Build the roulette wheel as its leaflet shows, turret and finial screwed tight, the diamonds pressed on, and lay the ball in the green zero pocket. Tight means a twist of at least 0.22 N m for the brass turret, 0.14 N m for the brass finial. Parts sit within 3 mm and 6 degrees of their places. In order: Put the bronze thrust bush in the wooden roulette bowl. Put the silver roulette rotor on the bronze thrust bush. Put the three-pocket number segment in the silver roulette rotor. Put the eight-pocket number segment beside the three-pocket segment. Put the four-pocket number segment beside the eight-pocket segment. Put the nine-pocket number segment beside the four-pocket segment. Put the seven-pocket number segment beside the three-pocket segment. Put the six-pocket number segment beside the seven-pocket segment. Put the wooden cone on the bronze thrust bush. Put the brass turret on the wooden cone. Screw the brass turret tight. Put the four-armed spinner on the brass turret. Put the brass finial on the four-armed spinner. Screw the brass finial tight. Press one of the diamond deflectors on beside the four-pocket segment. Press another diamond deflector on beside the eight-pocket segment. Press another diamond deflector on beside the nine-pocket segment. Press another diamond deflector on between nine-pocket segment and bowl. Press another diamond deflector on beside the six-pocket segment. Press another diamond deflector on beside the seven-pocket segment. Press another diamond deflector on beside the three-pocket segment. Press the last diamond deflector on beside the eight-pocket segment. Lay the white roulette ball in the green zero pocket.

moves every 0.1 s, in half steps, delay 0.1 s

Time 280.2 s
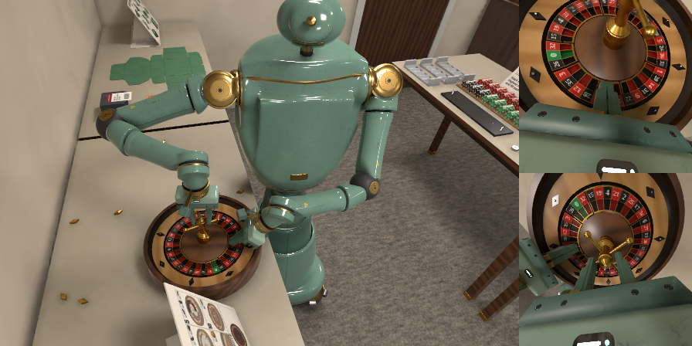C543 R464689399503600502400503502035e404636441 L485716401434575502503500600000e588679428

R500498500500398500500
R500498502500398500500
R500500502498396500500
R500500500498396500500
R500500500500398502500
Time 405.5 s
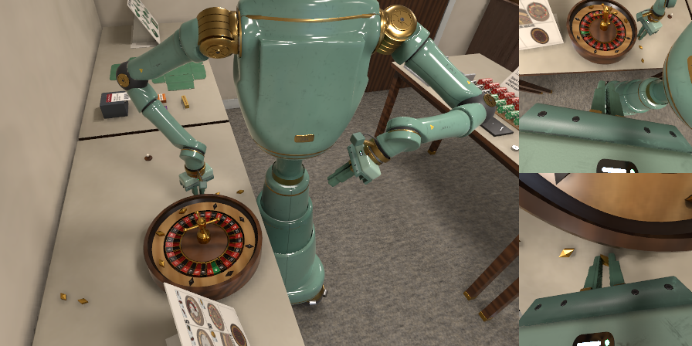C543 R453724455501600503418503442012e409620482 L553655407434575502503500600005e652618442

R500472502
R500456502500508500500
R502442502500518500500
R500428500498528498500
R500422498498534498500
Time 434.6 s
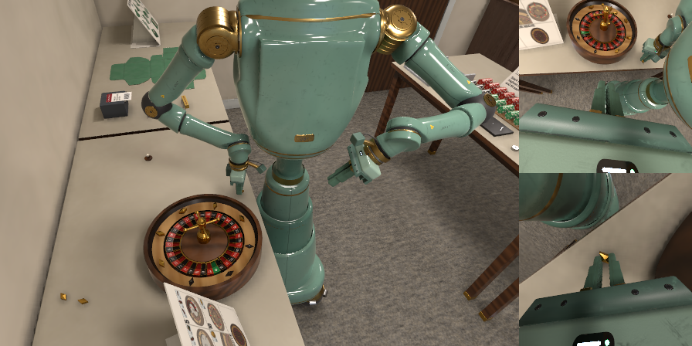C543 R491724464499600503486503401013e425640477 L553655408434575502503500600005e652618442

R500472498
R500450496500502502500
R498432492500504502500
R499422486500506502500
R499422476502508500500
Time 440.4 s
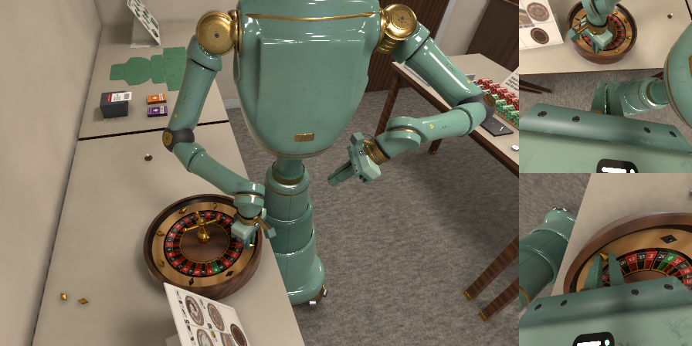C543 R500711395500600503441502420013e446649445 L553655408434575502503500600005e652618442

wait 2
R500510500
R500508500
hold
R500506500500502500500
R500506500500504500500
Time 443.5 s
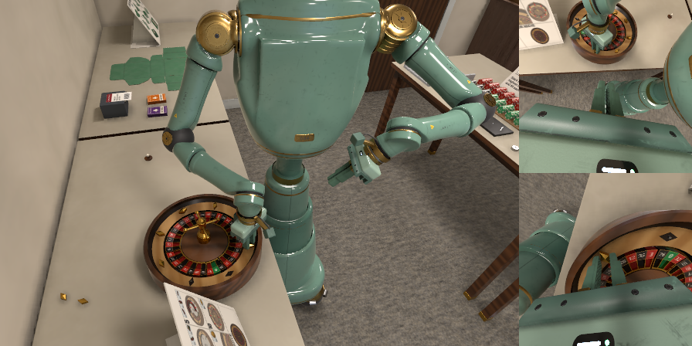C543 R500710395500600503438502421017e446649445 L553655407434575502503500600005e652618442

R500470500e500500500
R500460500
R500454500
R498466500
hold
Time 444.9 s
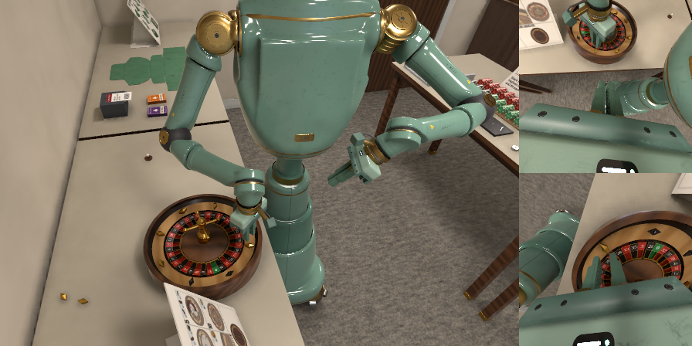C543 R500699394500600503438503422017e444648444 L553655407434575502503500600005e652618442

R486454503500514500500
R478438503502518500500
R466430506502522500500
R455434509500524500500
R453452509500530500500
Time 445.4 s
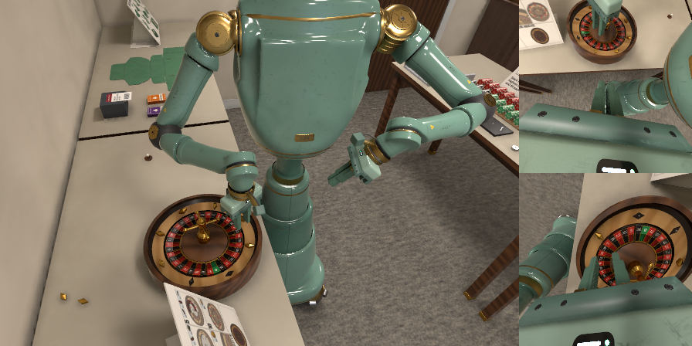C543 R494684395501600503426503432025e438644442 L553655407434575502503500600005e652618442

R455472509502534500500
R449482511502536500500e459478520
R441482513502536500500
R437482512502538500500
R437482510500538500500
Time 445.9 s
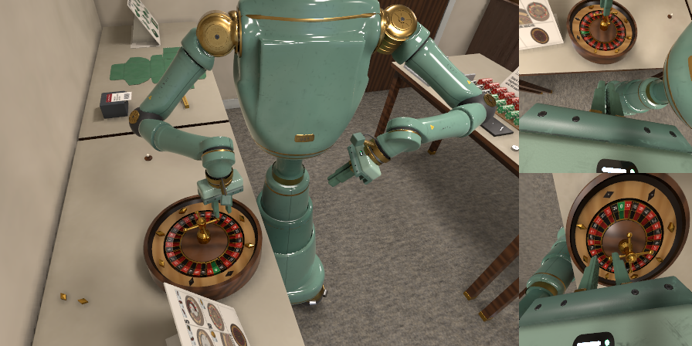C543 R479677398502600503409503459025e425636446 L553655407434575502503500600005e652618442

R437482510500536500500e454460531
R437480510500536500500
R433482512502536500500
R429486512502536502500e458446536
R435490508500536502500
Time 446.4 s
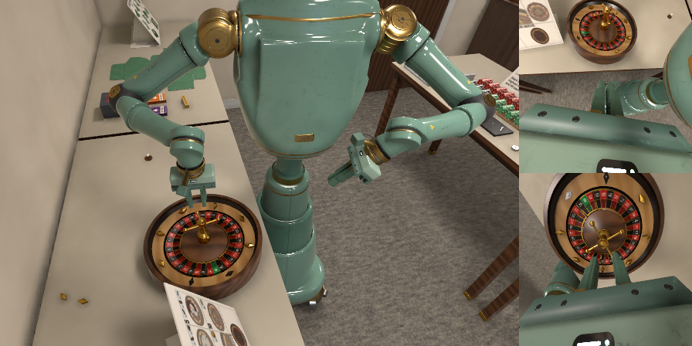C543 R460672401503600502400503493025e412623454 L553655407434575502503500600005e652618442

R448496505498536502500
R448500503498536502500
R442500503498536502500e478462529
R440500505498536500500
R440500505498536500500e488476533
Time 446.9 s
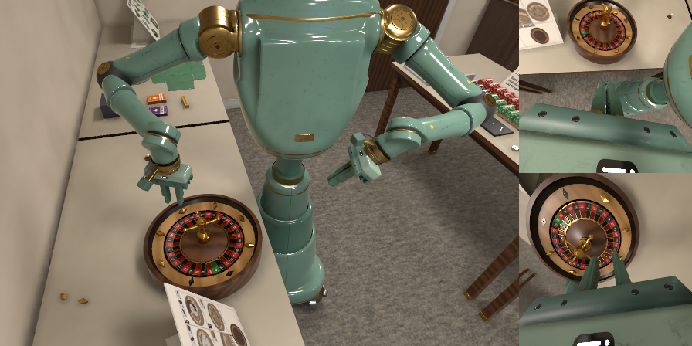C543 R444671402502600500404502527025e404611463 L553655407434575502503500600005e652618442

R438498504500536502500
R440498505500536502500
R440500503498536502500
R440500505498536502500e506514532
R440500505500536502500
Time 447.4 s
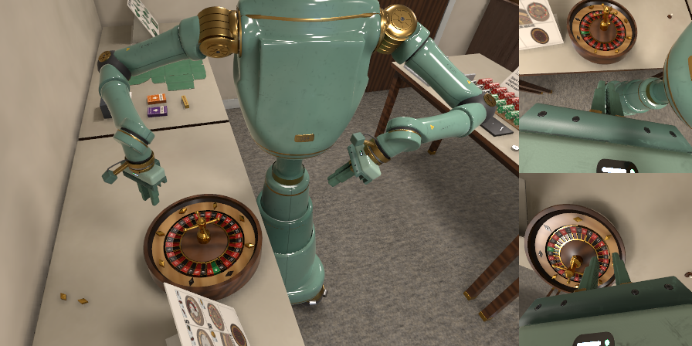C543 R427671404502600498419503558025e402608472 L553655407434575502503500600005e652618442

R440500505500536502500
R444500503500534502500
R448500503498532502500
R454498503498528502500
R460498504500524502500
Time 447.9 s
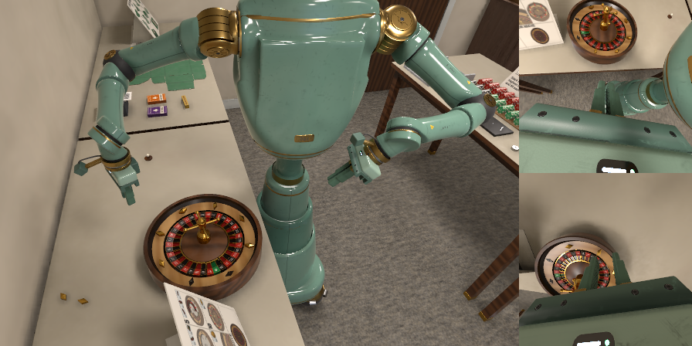C543 R411671405500600496441503581025e404610478 L553655407434575502503500600005e652618442

R466498502500520502500
R474500501500516502500
R482500501500512502500
R488498501500508502500
R494498502
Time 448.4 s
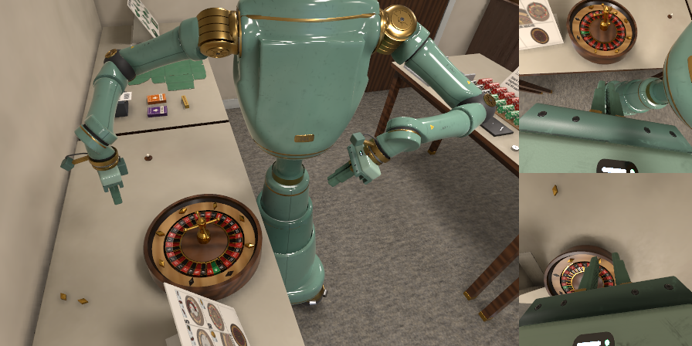C543 R404671406499600496455503589025e404610480 L553655407434575502503500600005e652618442

hold
hold
R500500500 B501500500
B505500500
B512501500
B518501500
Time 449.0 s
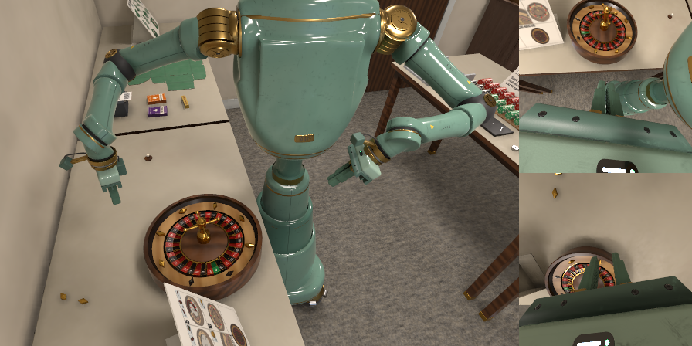C543 R403671406498600496455503589025e404610479 L553655407434575502503500600005e652618441

B523501500
B527501500
B530501500
B530501500
B530501500
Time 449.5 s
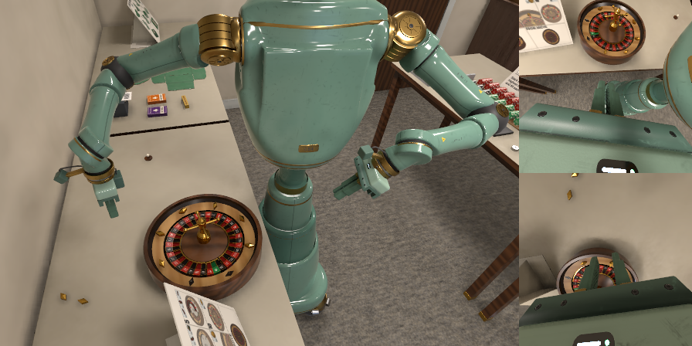C543 R405671392498600496455503589025e406610466 L555655394434575502503500600005e654618428

B529502500
B525502500
B520501500
B515500500
B509500500
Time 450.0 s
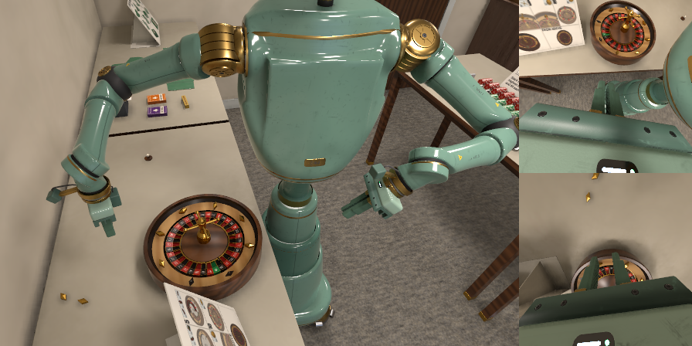C543 R407671379498600496455502589025e408610452 L557655380434575502503499600005e656618414

hold
hold
hold
hold
hold
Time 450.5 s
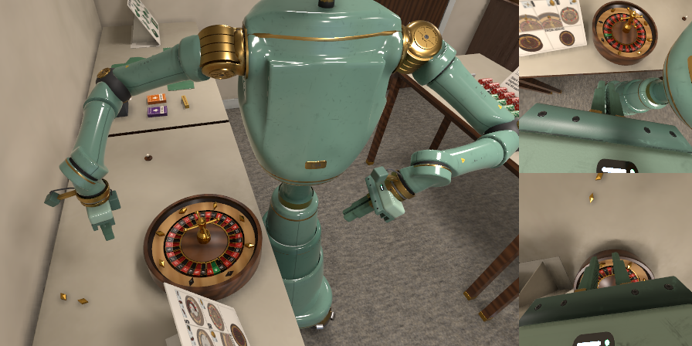C543 R408671376498600496455503589025e408610450 L558655378434575502503500600005e657618412

hold
hold
hold
R500506500e496498498 L500506500e500504498
R500518500e494502498 L500518500e502514498
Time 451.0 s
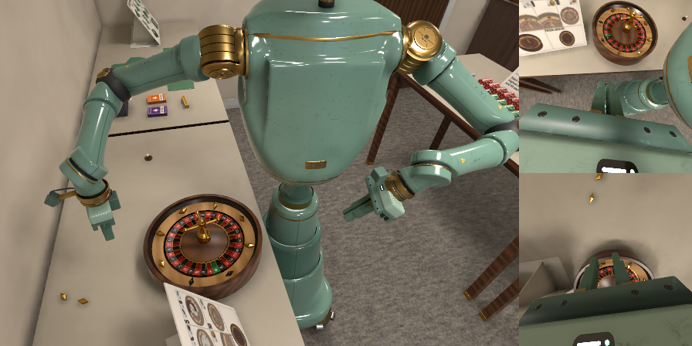C543 R408671376498600496455503589025e408610450 L558655378434575502503500600005e657618412

R500532500e494512496 L500532500e502528496
R500544500e494524496 L500544500e502538496
R500552500e496532496 L500552500e502544498
R500550500e498534496 L500550500e502544498
R500542500e498534498 L502542500e502540496
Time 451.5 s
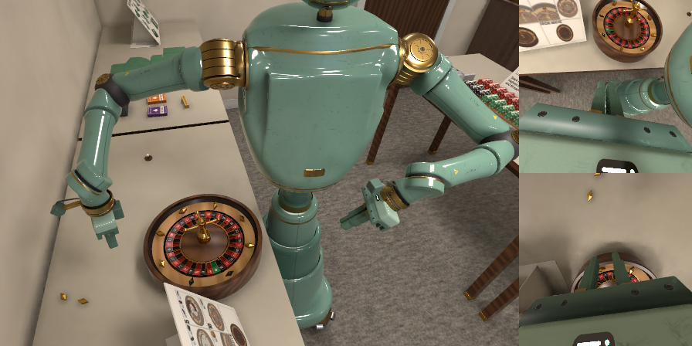C543 R408681376498600496455502589025e407614449 L557665378434575502503500600005e657626411

R500540502e500536498 L502540500e502540496
R500538500e500538500 L500540500e502540494
R500542500e500540498 L498542502e502542494
R500542500e500540498 L500540502e502540494
R500540500e500538500 L500540500e502540494
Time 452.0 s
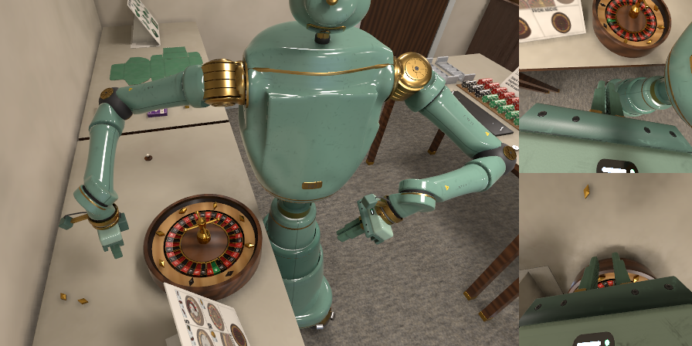C543 R408693376498600496455502589025e407624448 L557677378434575502503500600005e658637410

R502532502e500538502 L500534500e504536492
R502520502e500530502 L500520500e505526490
hold
R500500500 L500498502
hold
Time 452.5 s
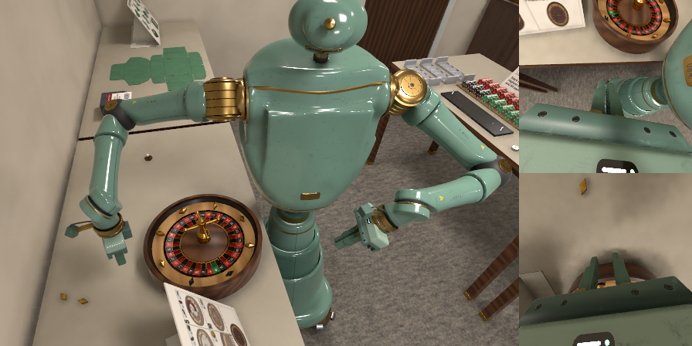C543 R408700376498600496455503589025e407632449 L557684378434575502503500600005e659645408

hold
hold
hold
hold
hold
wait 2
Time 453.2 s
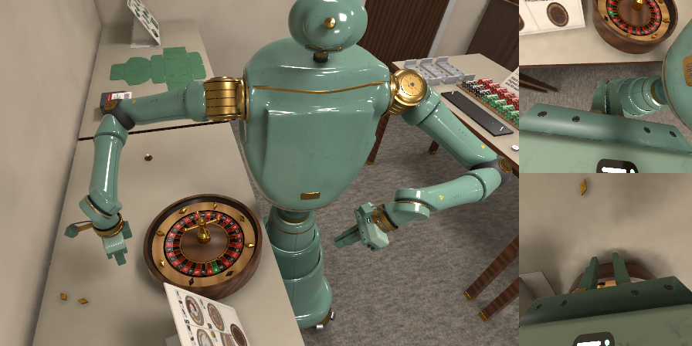C543 R408700376498600496455502589025e407632449 L557684378434575502503500600005e659645408

R494502498500504500500
R486504495500510502500e502510496
R478506491500518502500e504518492
R473508486500524504500
R467510484498530504500
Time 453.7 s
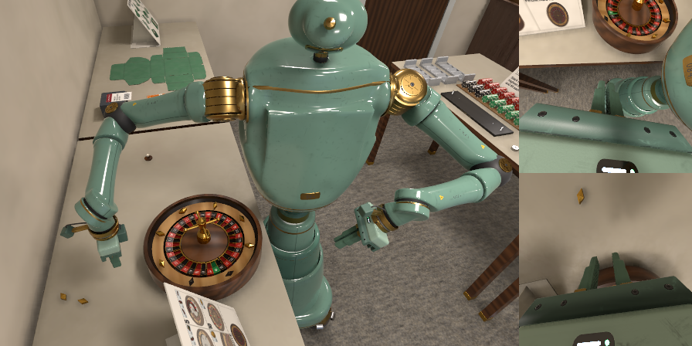C543 R404701375497600497464502593025e407634448 L557684378434575502503500600005e659645408

R461512482498534504500
R459512482500534506500
R459510482500534506500
R461510482498534504500
R463510482498534504500
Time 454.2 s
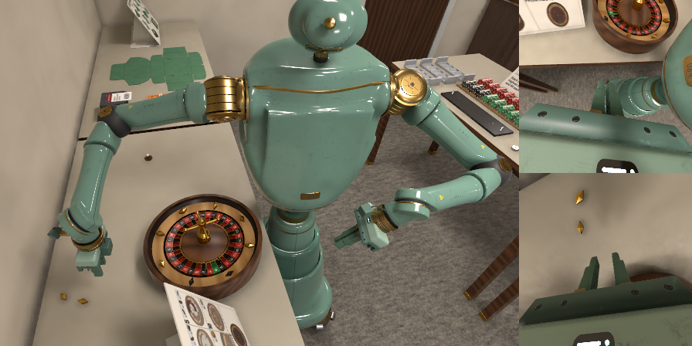C543 R395704371492600498492501600025e406632440 L557684378434575502503500600005e659645408

R465510484498534506500
R467510484500532506500
R459516480500526504500e500490458
R445518475498518502500
R439518474498512500500 L500500500
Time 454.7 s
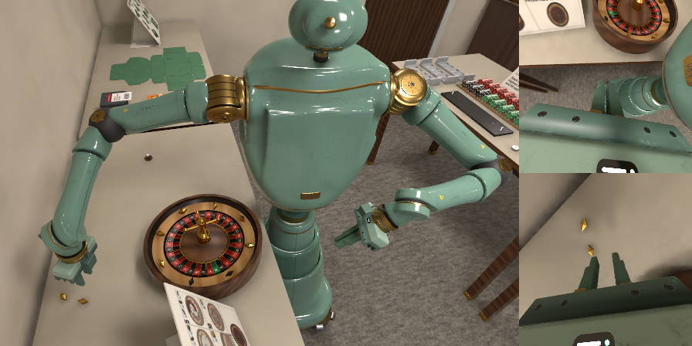C543 R383708366488599501523502597025e405628430 L558684378434575502503500600005e659645408

R445520477498508500500
R457520480500504502500
R467518486
R476512491
R484508495
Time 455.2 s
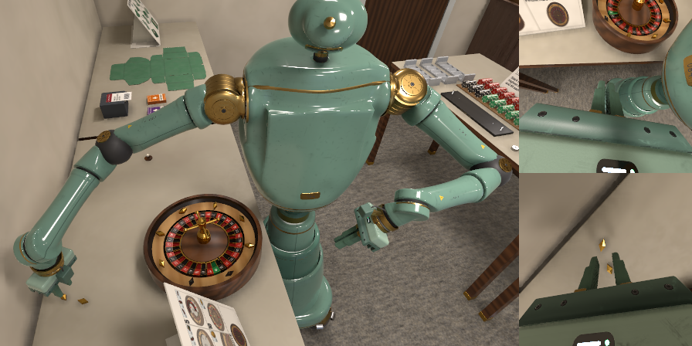C543 R370713361488599501529503596025e410638421 L558684378434575502503500600005e659645408

R492504498
hold
hold
hold
hold
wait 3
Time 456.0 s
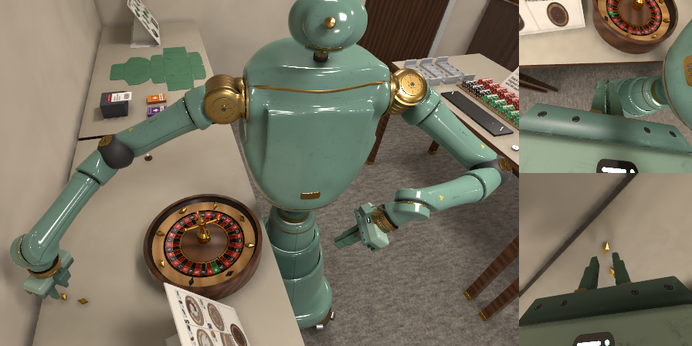C543 R369713361487599501528503596025e411640418 L557684378434575502503500600005e659645408

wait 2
R500508502
R500516502498500498500
R498526502
R496530502
R498530502
R500526502500498500500
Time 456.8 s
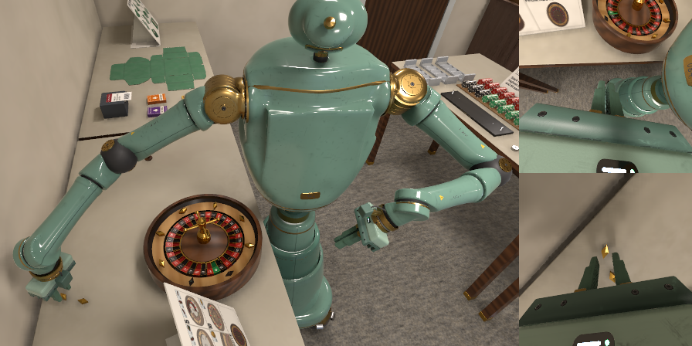C543 R368719361488599500528503596025e413644417 L557684378434575502503500600005e659645408

R500518502
R500512500
R500506500
hold
hold
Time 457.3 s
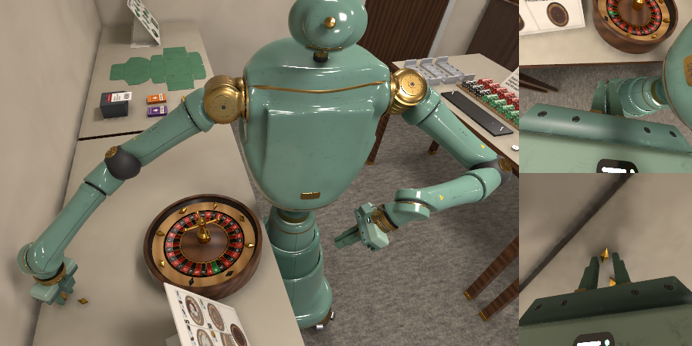C543 R368723361488599500528503596025e415646415 L557684378434575502503500600005e659645408

hold
hold
hold
R498498500
hold
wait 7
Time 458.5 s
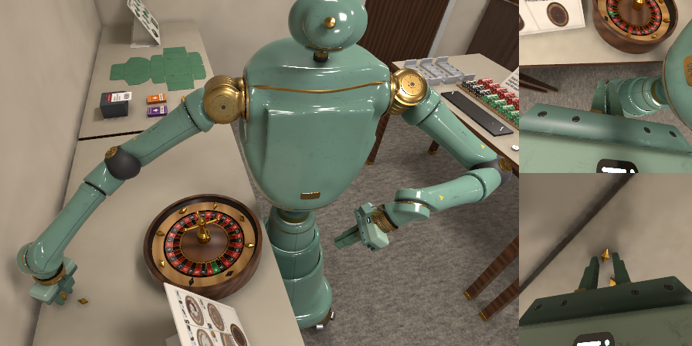C543 R368723361488599500528503596025e415646414 L557684378434575502503500600005e659645408

R500500500
R500502500
hold
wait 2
R502498500500500500475
hold
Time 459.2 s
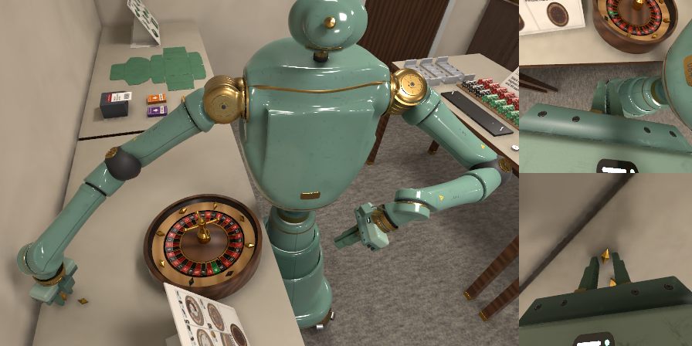C543 R368724361488599500528503596025e415647414 L557684378434575502503500600005e659645408

hold
hold
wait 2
R502486500
R504472500500502500500
R508460500500506502500
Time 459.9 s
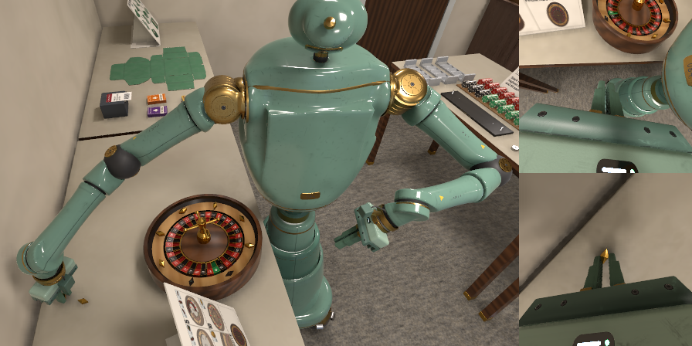C543 R368723361488599500528503596013e415646415 L557684378434575502503500600005e659645408

R516454501500510502500
R522458501500520506500
R528468502500530508500
R530472502499534510500
R532470502499536510500
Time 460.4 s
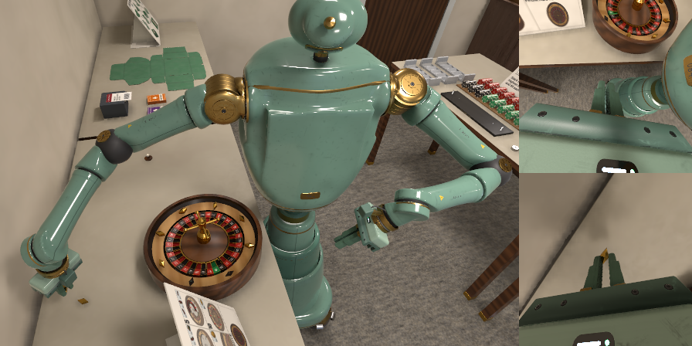C543 R374711361482598502545506589013e409638421 L557684378434575502503500600005e659645408

R538470504499534510500
R546470505499530510500
R558476503498506506500
R570482504500478502500
R582486505500466498500
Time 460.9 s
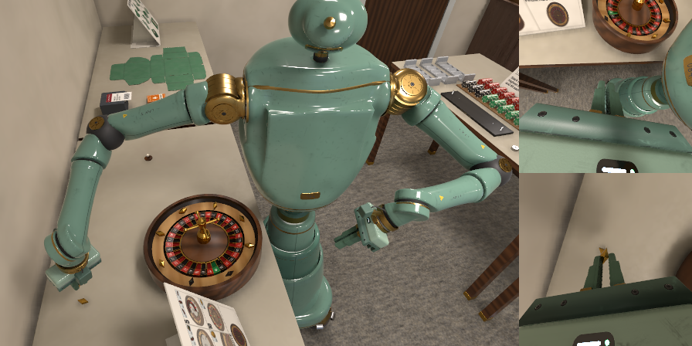C543 R387704362474597504559512580013e406629423 L557684378434575502503500600005e659645408

R590486503500464498500
R592484503500462498500
R590484503502462498500
R592484503502464498500
R592486505500464498500
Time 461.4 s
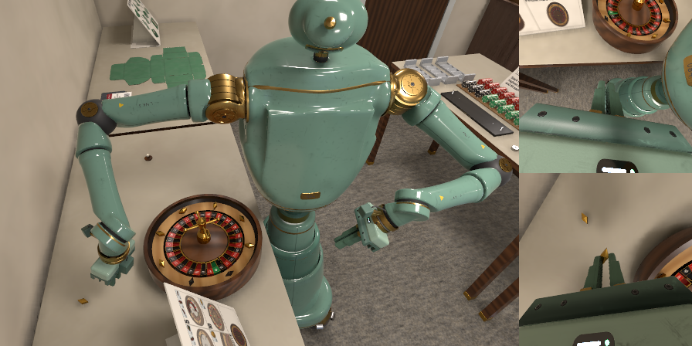C543 R411700362475597497529511595013e404617422 L558684378434575502503500600005e659645408

R588488507500464498500
R590490509500466500500
R589494513500468500500
R589496515500468500500
R589498515500468498500
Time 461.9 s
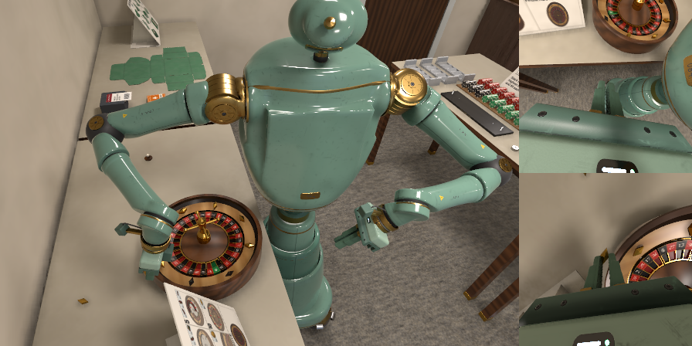C543 R435698364477597489497511599013e406628424 L558684378434575502503500600005e659645408

R589498515500468498500e525570491
R589498515500468500500
R587498515500468500500
R573500512502466500500
R557502511506464498500
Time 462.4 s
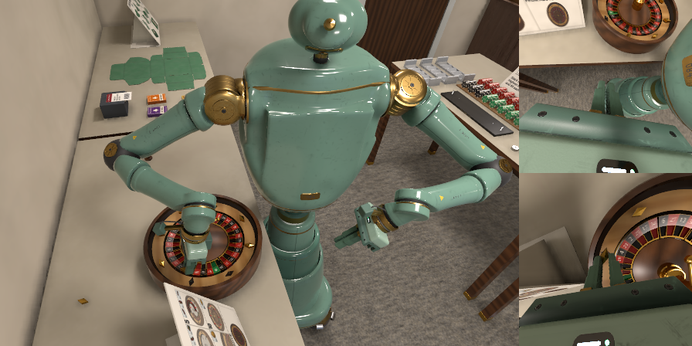C543 R458697368482597482467511594013e413646420 L558684378434575502503500600005e659645408

R545504511506464498500
R541504510506464498500
R541504510506464496500
R541502510508466496500
R541502510508466498500e523524491
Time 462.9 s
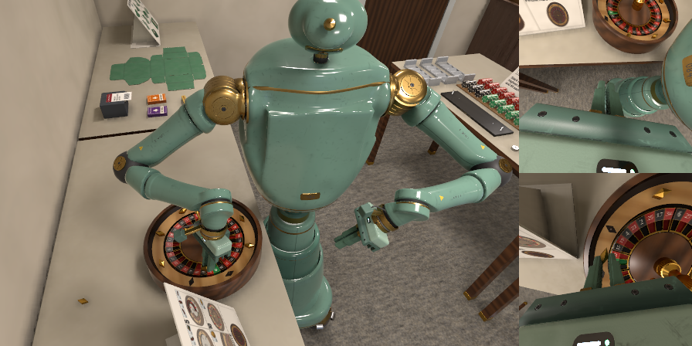C543 R470698369489598483440507580013e418653417 L558684378434575502503500600005e659645408

R539502510506464498500
R539504510506466498500
R537504510506466498500
R530506508506472498500
R522510507504478498500
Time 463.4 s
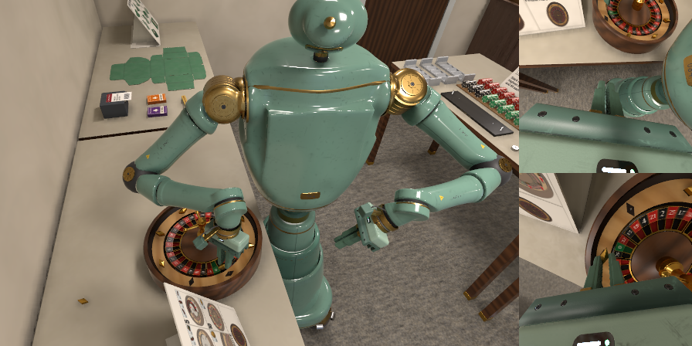C543 R482699371496599487416503554013e424659414 L558684378434575502503500600005e659645408

R514522505
R508534502500496500500
R504530502
R502520502
R500510502e503508510
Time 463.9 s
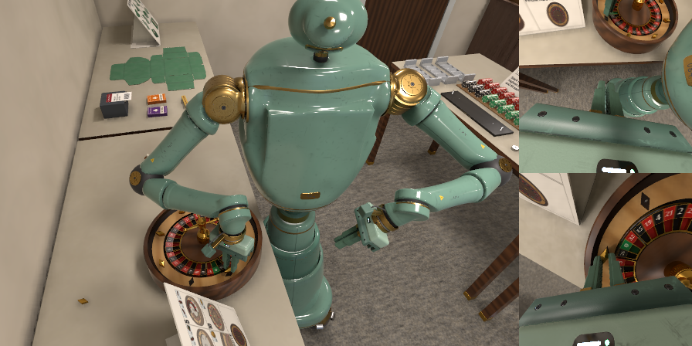C543 R485706372497599488412503548013e427663416 L558684378434575502503500600005e659645408

hold
hold
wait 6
R500502502
R500506502
R500508502
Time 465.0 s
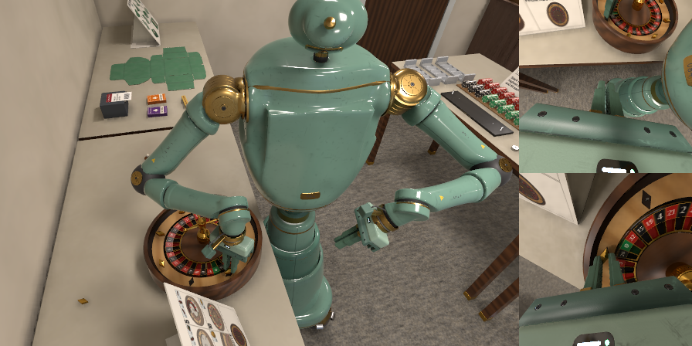C543 R485707372497599488412503548013e427664417 L558684378434575502503500600005e659645408

R500508502
R500506502
R500504500
R500502500
R500502500
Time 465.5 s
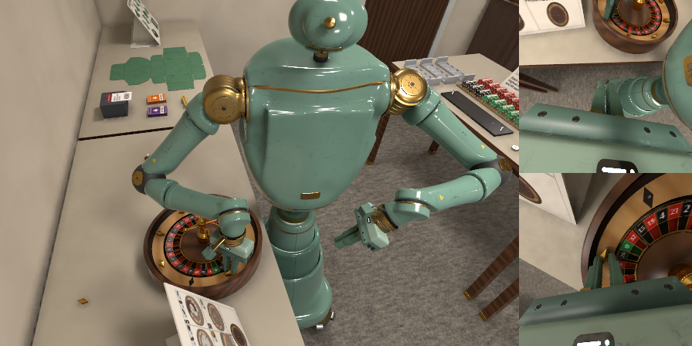C543 R484709372497599488412503548013e427665418 L558684378434575502503500600005e659645408

R500504500
R500504500
R500504500
R500506500
hold
hold
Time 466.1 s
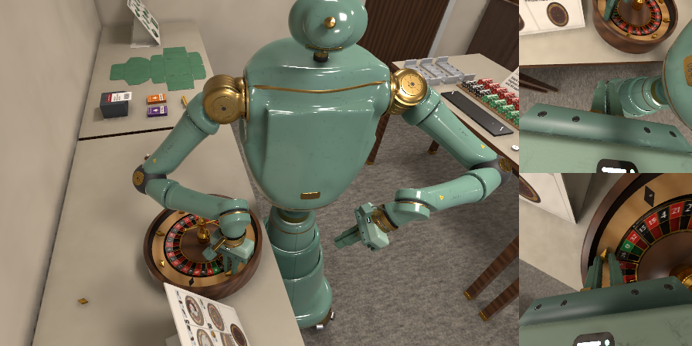C543 R485710372497599488412503548013e428665418 L558684378434575502503500600005e659645408

hold
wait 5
R500504500
R500506500
R498508500
R498512498
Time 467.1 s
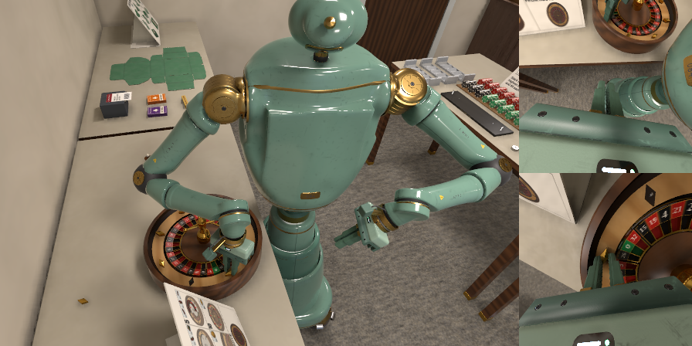C543 R485711372497599488412503548013e428665419 L558684378434575502503500600005e659645408

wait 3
R498510498
R498508498
R498506498
R498506498500502500500
R498506498500504500500
hold
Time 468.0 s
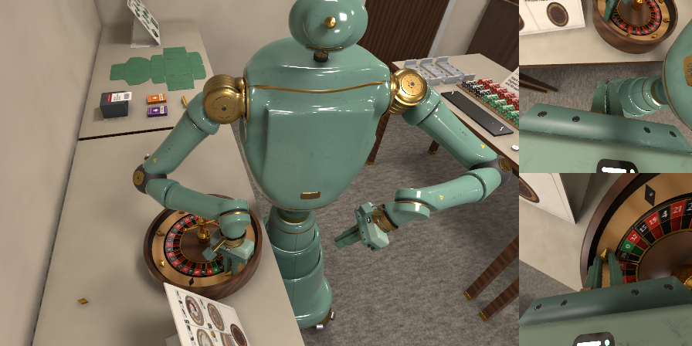C543 R485711372497599487413503548013e428665419 L558684378434575502503500600005e659645408

hold
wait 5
R498506498500504500500
R498506498500506500500
hold
hold
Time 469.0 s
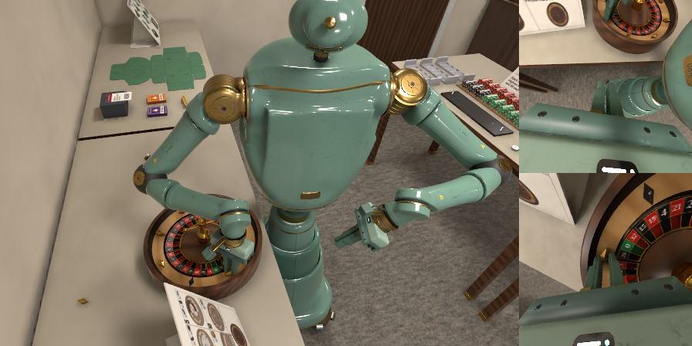C543 R485711372497599488414503551013e428665419 L558684378434575502503500600005e659645408

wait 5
R498506498502502500515
R498506498502502500504
R502504498
hold
hold
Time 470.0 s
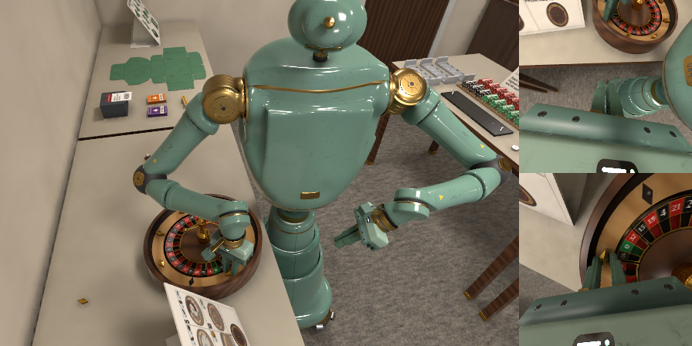C543 R484711372497599488414503551017e428665418 L557684378434575502503500600005e659645408

hold
hold
R502496500
R502492500
R502488500
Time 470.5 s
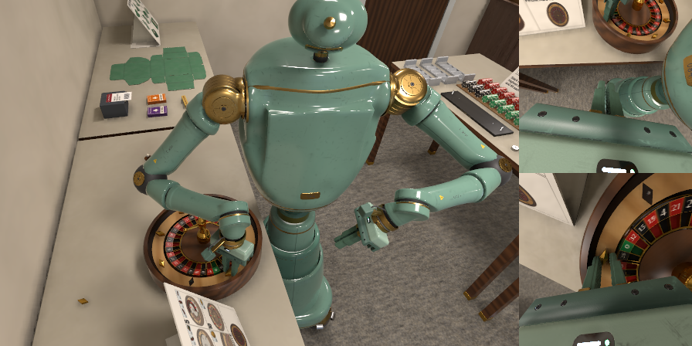C543 R484711372496599488414503552017e428665418 L558684378434575502503500600005e659645408

R500484500
R500478500
R500470500
R500460502
R500452502
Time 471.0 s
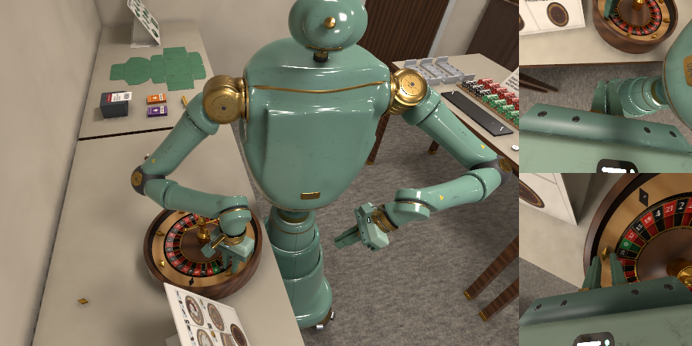C543 R485706372496599488414503551017e427664416 L558684378434575502503500600005e659645408

R498466500
R500488500500500500500e502500496
hold
hold
hold
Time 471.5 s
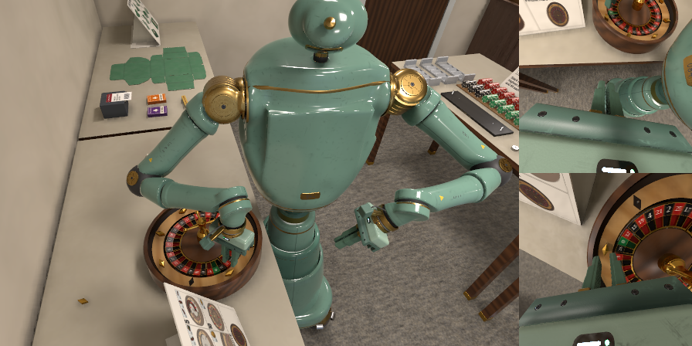C543 R484699372496599488414503551017e426661413 L558684378434575502503500600005e659645408

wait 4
R488498497500502500508
R474498493500506500500
R455494487502510498500
R437492484502512498500
R421492481502514498500e452448531
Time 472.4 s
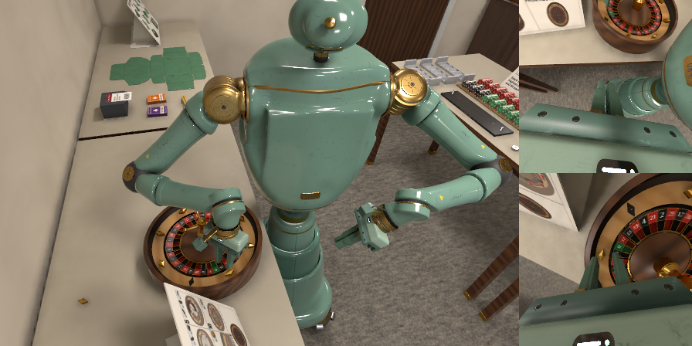C543 R479698371496599489417503555025e422658415 L558684378434575502503500600005e659645408

R411492481504516498500
R405494481504518498500e454434535
R403498482502520498500
R403504484502518498500
R403506484502518498500e474440527
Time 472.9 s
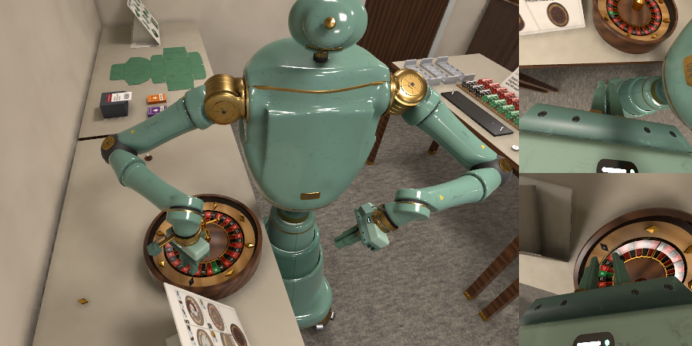C543 R455697366497600492426503567025e410641424 L558684378434575502503500600005e659645408

R405506483502518498500
R405506485502518498500e491476524
R405508485502518498500
R407512487504518498500
R406516489504518498500e503516510
